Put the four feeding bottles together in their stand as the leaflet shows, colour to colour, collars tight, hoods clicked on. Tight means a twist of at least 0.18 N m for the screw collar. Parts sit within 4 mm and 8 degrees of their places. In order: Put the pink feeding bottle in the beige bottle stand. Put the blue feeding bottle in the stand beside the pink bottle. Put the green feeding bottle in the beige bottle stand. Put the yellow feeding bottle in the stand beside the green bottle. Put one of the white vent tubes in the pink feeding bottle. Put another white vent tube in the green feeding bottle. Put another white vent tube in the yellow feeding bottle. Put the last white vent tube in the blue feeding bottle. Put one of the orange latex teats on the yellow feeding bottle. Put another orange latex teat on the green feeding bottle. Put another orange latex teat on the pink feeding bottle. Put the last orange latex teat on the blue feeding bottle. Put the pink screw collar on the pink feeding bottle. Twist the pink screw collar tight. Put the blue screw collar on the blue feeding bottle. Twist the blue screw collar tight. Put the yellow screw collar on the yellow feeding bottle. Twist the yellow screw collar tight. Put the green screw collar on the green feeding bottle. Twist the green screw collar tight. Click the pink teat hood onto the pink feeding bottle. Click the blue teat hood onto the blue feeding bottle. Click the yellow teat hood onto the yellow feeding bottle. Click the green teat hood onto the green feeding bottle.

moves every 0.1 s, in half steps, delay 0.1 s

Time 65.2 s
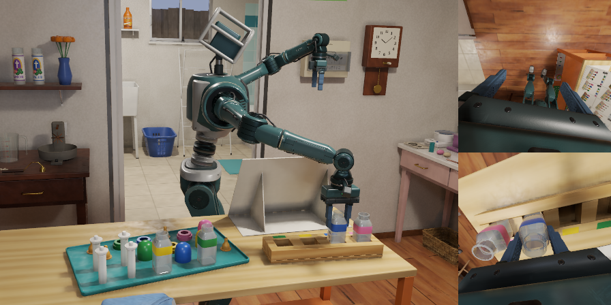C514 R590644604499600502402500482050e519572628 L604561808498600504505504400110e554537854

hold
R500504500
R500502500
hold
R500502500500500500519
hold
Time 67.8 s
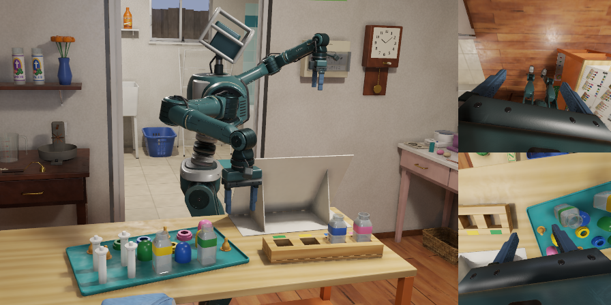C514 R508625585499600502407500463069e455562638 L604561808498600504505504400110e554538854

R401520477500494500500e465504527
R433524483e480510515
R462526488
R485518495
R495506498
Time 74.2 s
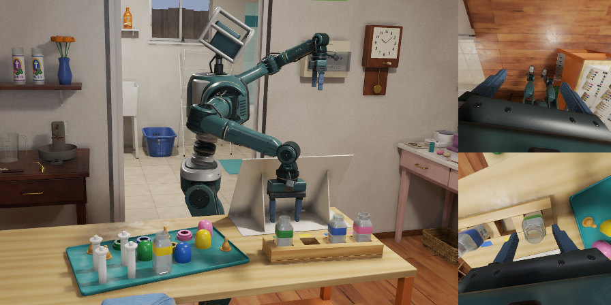C514 R547634596500600502401500483069e477566628 L604561808498600504505504400110e554537855

R408458467501494502500
R388474459500492500500e428496530
R379488456500490500500e431500533
R379496456500488500500e436500535
R377502456500488500500e447500531
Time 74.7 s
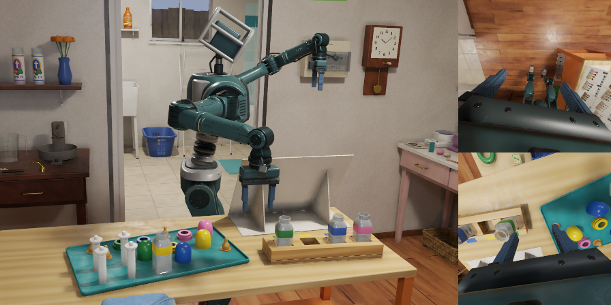C514 R521624587499600502403500476069e460564635 L604561808498600504505504400110e554538854

R377506458500488500500e454502531
R379506458500486500500e464504525
R382504459501486502500e475504519
R382506459501488502500e482506515
R377508456498490501500e488510508
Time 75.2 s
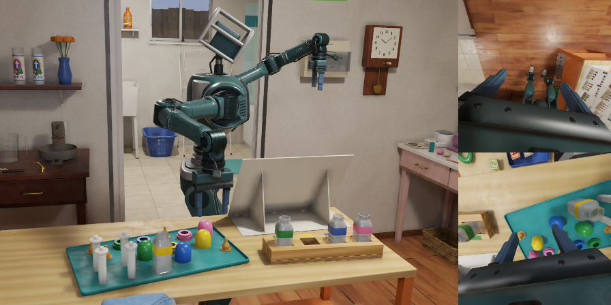C514 R488625576499600502407500464069e449565642 L604561808498600504505504400110e554538854

R384514460498490501500e498510501
R404518468498492501500e506512494
R432520475e510514492
R456524484501498502500e514516491
R476520492501498502500
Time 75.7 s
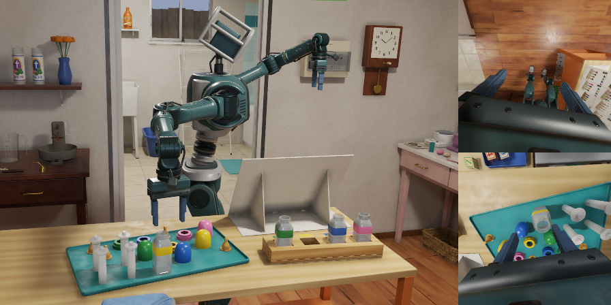C514 R460629567499600502410500457069e449568643 L604561808498600504505504400110e554537855

R492508496
R499500498
hold
hold
R502520499
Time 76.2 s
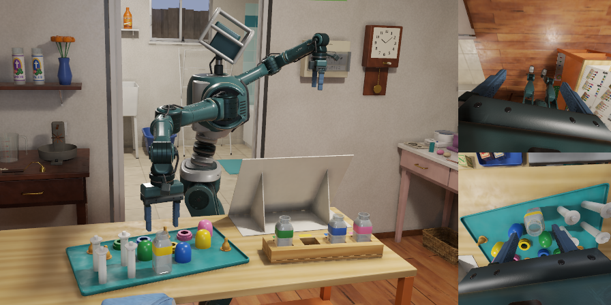C514 R457631565499600502410500457069e450570641 L604561808498600504505504400110e554538854

R501540502
R501554502
R500560500
R502552499
R502536499
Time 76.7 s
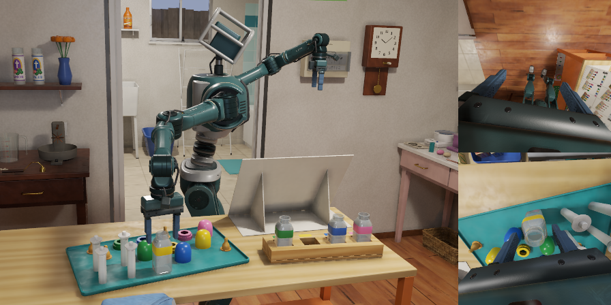C514 R457642566499600502410500457069e451576641 L604561808498600504505504400110e554538854

R500518500
hold
hold
R498498501500500500472
hold
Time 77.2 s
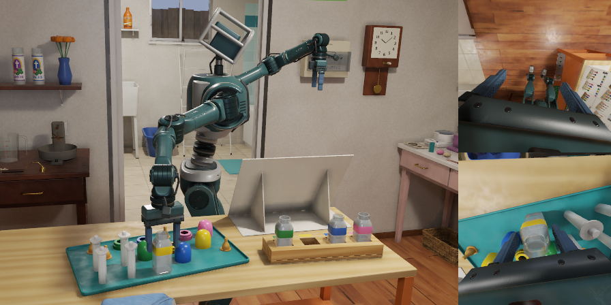C514 R457647566499600502410500457069e453578640 L604561808498600504505504400110e554538854

R500500500
hold
hold
hold
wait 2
R504476501
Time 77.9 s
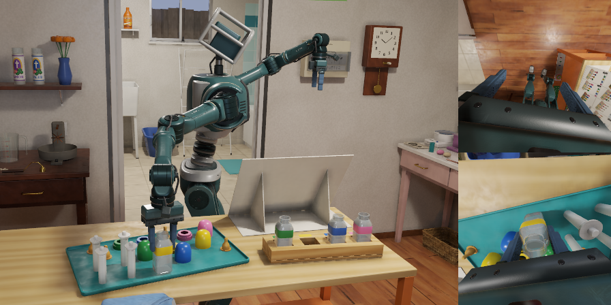C514 R457647566499600502410500457050e453578640 L604561808498600504505504400110e554538854

R512450504500502500500
R534426513e476462517
R560414519500502500500
R583420524500504500500
R602434530500506500500
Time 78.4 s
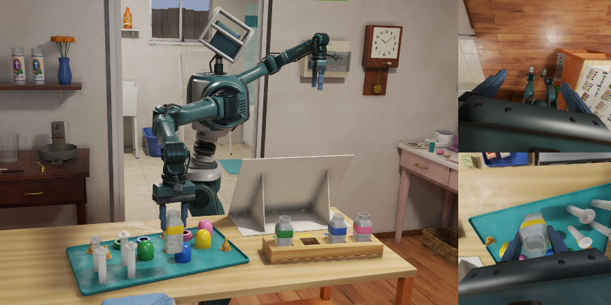C514 R467630568498600501409499458050e448570643 L604561808498600504505504400110e554537854

R610446536502508499500e505474496
R614452541502508499500e512482492
R619460539499510498500e522484484
R623466537502510499500e534486477
R623468537502510499500e546488469
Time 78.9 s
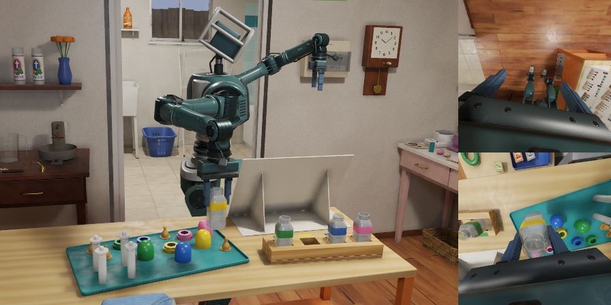C514 R498616578498600501406499466050e450562642 L604561808498600504505504400110e554538855

R624470539500510500500e549492470
R620472541500510500500e556496468
R620472541501510497500e565498467
R621474538501510497500e572500469
R625482537500510500500e586508468
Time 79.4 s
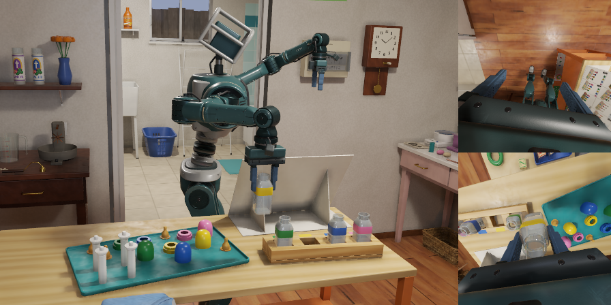C514 R531608589499600502403499475050e465560633 L604561808498600504505504400110e554538854

R625498537500508500500
R621520536500508500500
R603552534500506500500
R584580528499504498500
R553590518
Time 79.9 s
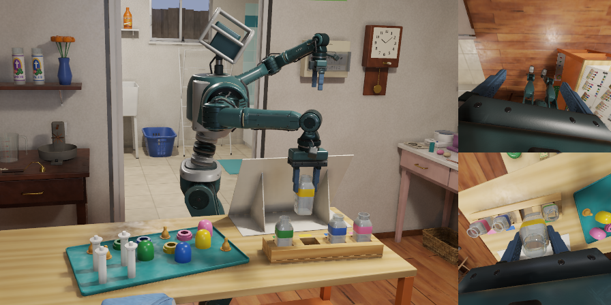C514 R563614598498600502402499482050e489563626 L605561808498600504505504400110e554538854

R529590509
R510570503
R500548500
R498524501
hold
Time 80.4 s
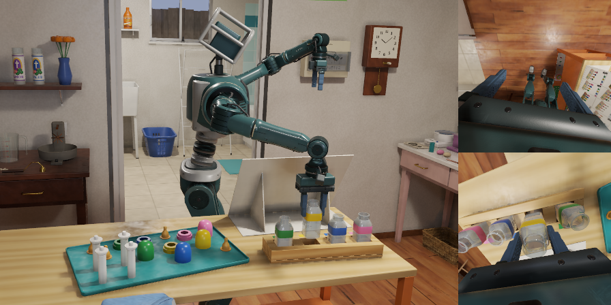C514 R569633600499600502402499482050e497565625 L604561808498600504505504400110e554538854

R499500498
hold
hold
R499506498
R499514498
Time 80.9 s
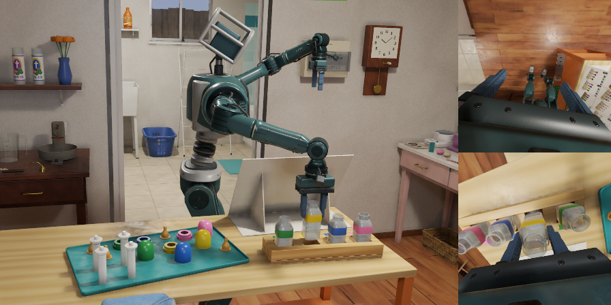C514 R569634600499600502402500482050e497565625 L604561808498600504505504400110e554538854

R497524499
R498530501
R498534501
R500536500
R502532499
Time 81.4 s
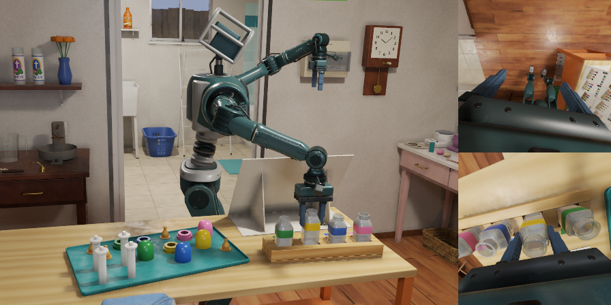C514 R568642600499600502402500482050e499566625 L604561808498600504505504400110e554538854

R502524499
R500512500
R500504500
hold
hold
R500504500500500500519
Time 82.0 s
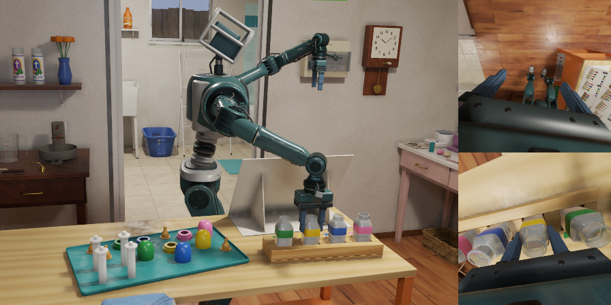C514 R569645600499600502402500482050e501567625 L604561808498600504505504400110e554538854

hold
hold
hold
hold
hold
R500484500500500500460
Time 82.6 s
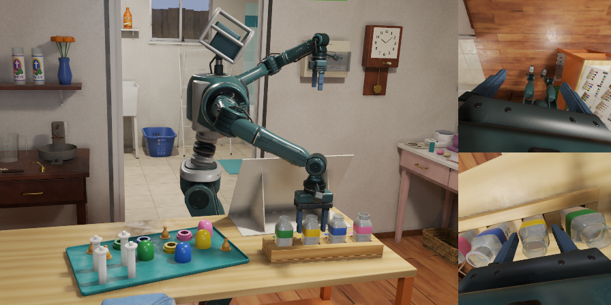C514 R569646600499600502402500482069e501567625 L604561808498600504505504400110e554538854

R500460500500500500460
R500436500500500500460
R500424500500500500468
R484430497
R456448490e454488501
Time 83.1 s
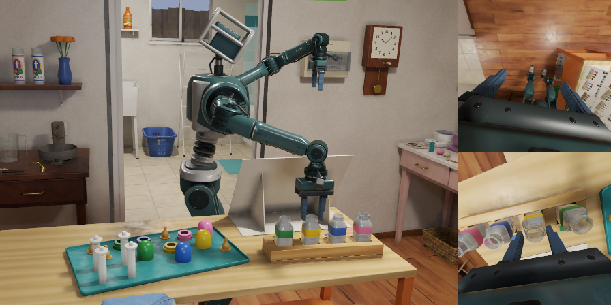C514 R569633600500600502402500482041e497565625 L604561808498600504505504400110e554538854

R423468485e430486505
R391484479e409478513
R372494475e398474523
R367498477e399476531
R366498475e405480537
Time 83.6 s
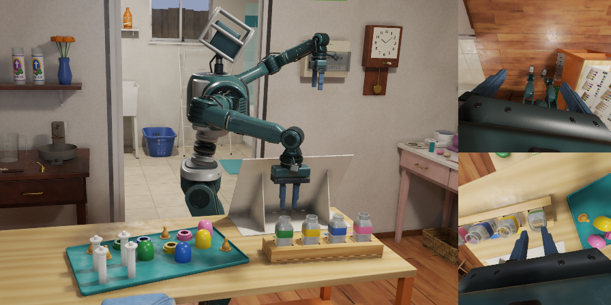C514 R545625595500600502402500482027e476559629 L604561808498600504505504400110e554537854

R365500471e415484541
R367500470e424490544
R365498471e429492546
R367496470e439496545
R369496472e449500541
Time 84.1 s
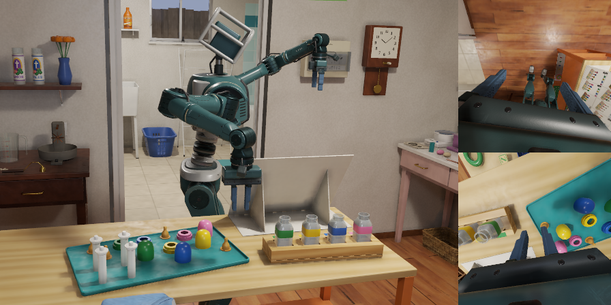C514 R508625588500600502402500482027e453556641 L604561808498600504505504400110e554538854

R367496472e454504539
R365496473e461504535
R363498472e468508530
R365500471e478514521
R365504473e488516513
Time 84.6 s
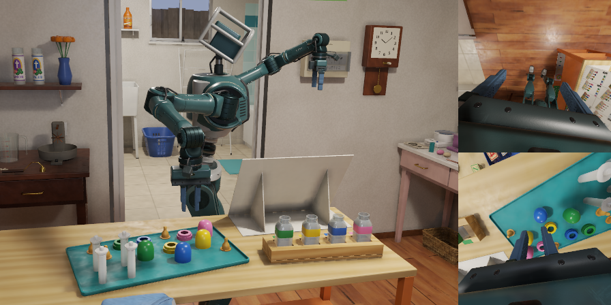C514 R471624580500600502402500482027e441557651 L604561808498600504505504400110e554537854

R371508475e495520504
R378510477499500503500e502526493
R391516479
R418522482
R447526487
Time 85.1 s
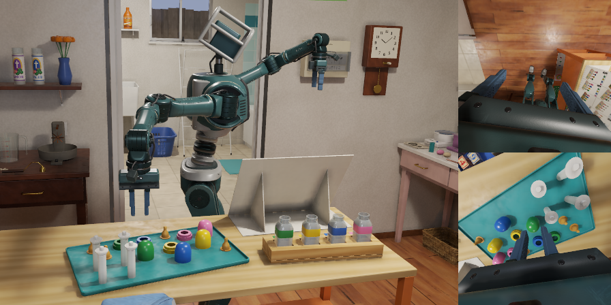C514 R436626574500600502402500483027e440563651 L604561808498600504505504400110e554537855

R473522490
R490510495
hold
hold
R501520497
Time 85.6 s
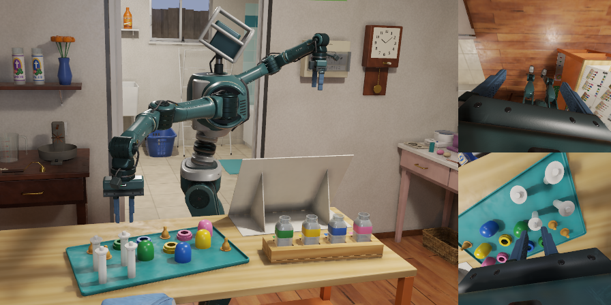C514 R428630573499600502402500482027e443567647 L604561808498600504505504400110e554537855

R501542497
R499546498
R497538499
R500520500
hold
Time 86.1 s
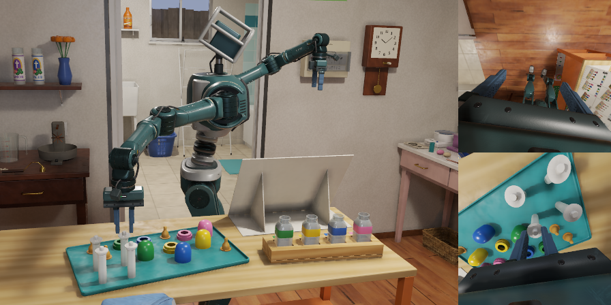C514 R428639572499600502402499482027e445573646 L604561808498600504505504400110e554537855

R500500500
R498500501500500500473
hold
hold
hold
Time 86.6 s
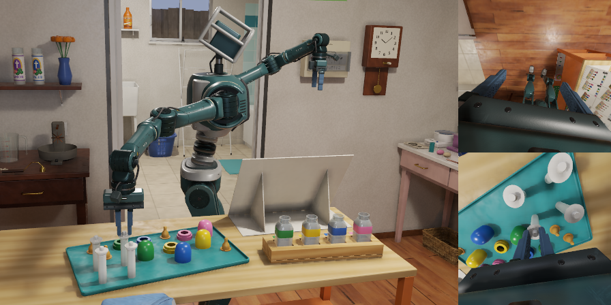C514 R428640572499600502402499482014e445573646 L604561808498600504505504400110e554537855

hold
hold
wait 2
R500474500
R498446501
R499418503
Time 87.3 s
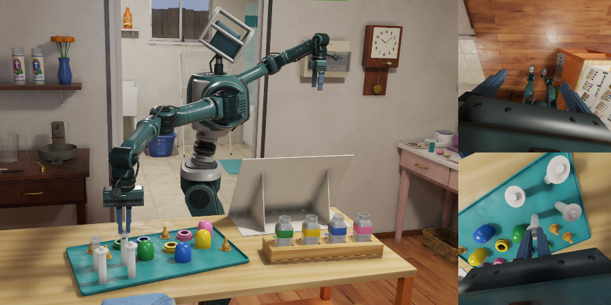C514 R428636572499600502402499482011e445572646 L604561808498600504505504400110e554537855

R499400504
R501408504
R510426503
R539446508
R568460512e485470522
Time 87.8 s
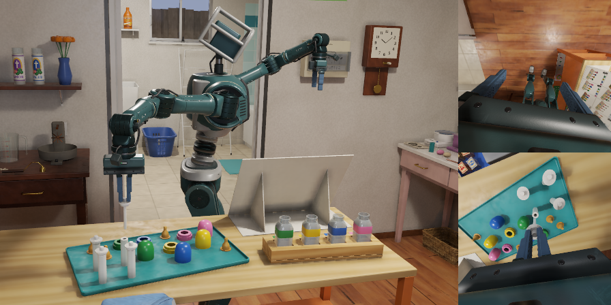C514 R429613573499600502402499482011e442558649 L604561808498600504505504400110e554537855

R584472517
R591482517e499454515
R598486519e520422508
R610490523e529426503
R622492523e527452497
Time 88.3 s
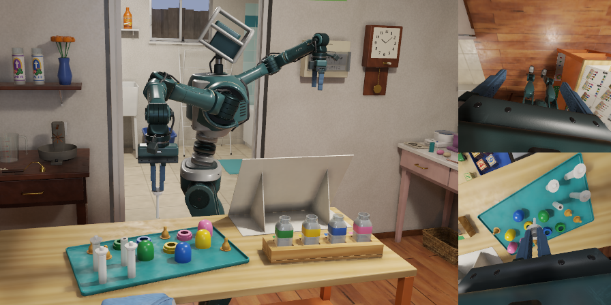C514 R454607578498600502402499482011e442544654 L604561808498600504505504400110e554537854

R629492523e526468489
R627494523e528476484
R628496525e529490479
R628494527e536494475
R628494525e544490470
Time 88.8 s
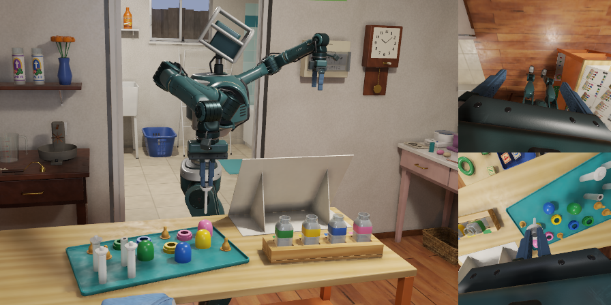C514 R490605584499600502402499482011e450535650 L604561808498600504505504400110e554537854

R628494525e554490466
R628494525e558496465
R626494526e561502464
R624494527e568502464
R624494527e575502465
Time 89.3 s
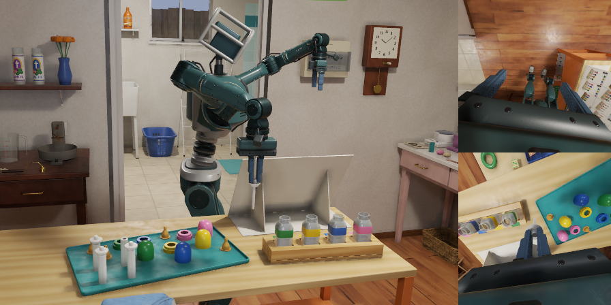C514 R525603591498600502402499482011e465534641 L604561808498600504505504400110e554538854

R626494526
R628496525
R628496525
R616496523
R586496516
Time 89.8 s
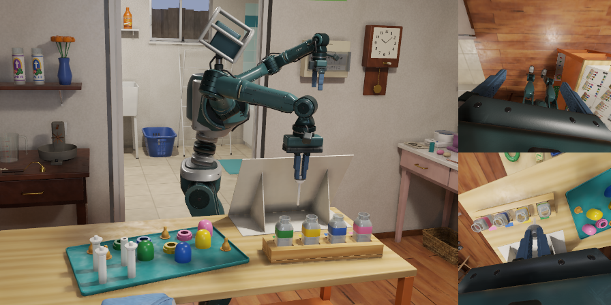C514 R560602598498600502402499482011e488539631 L604561808498600504505504400110e554537854

R557494512
R546494509
R545496508
R547498507e541530496
R544498506500502500500e544500504
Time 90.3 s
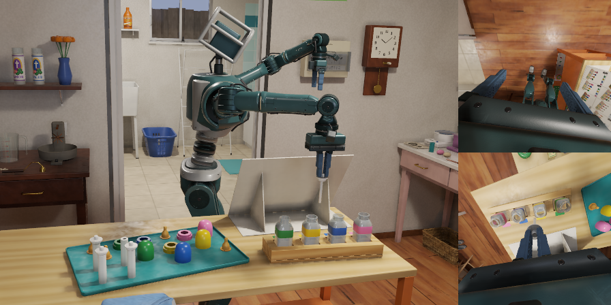C514 R575601601499600502402499483011e501550627 L604561808498600504505504400110e554537854

R545498508e545470514
R548498509e550454521
R550500510e553454524
R549500508e554462526
R555502511e564468533
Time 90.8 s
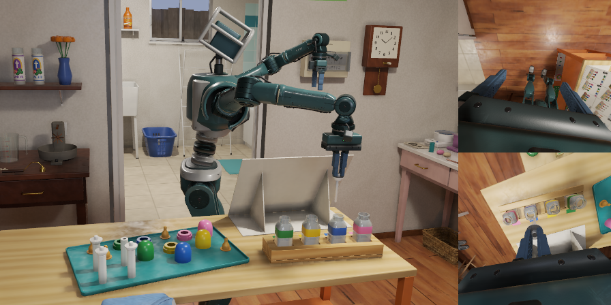C514 R588600603498600502401499483011e515543631 L604561808498600504505504400110e554537854

R577504515e590480545
R596508519
R584520517
R560530513
R529536505
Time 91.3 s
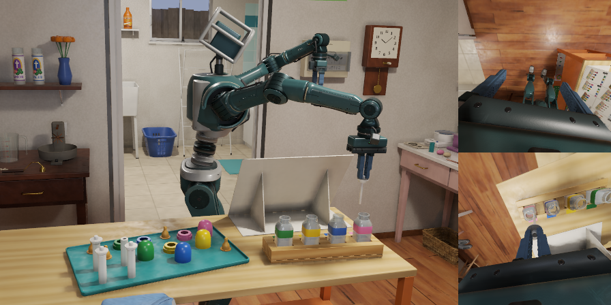C514 R609604608498600502401499483011e540541643 L605561808498600504505504400110e554538854

R509534501
R500520500
hold
hold
hold
hold
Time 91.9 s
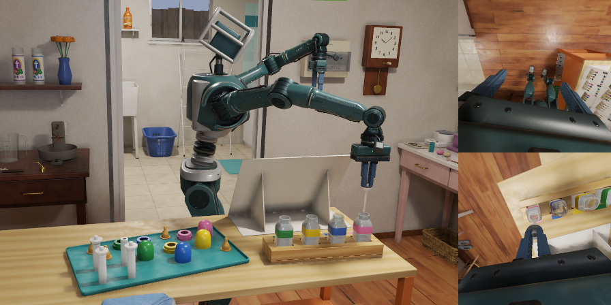C514 R611609608499600502401499483011e544545644 L604561808498600504505504400110e554538854

hold
R500506500e499506498 L500506500e500504500
R500520500e499520498 L500520500e500518500
R500536500e500534500 L500536500e500534500
R500544500e500542500 L500544500e501542502
R500544500e500542500 L500544500e501542502
R500538500e500538500 L500538500e500538500
